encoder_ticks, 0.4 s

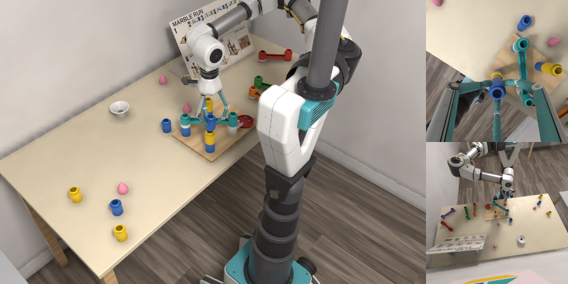R joints 98 39 -107 118 -91 77 -16, 381 -80 921, 0 0 -100, 8 -100 0, 30, tips 0 -20 198, 18 11 199, -20 12 199. Torso joints 380. Base. Camera -320 688 1873, 47 -52 -71, -75 -67 0
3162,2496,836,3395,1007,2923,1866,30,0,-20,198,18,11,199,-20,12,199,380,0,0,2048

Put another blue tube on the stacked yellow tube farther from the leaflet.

3150,2484,828,3388,994,2919,1874,15,0,-6,194,-1,1,192,2,-1,191,380,0,0,2048
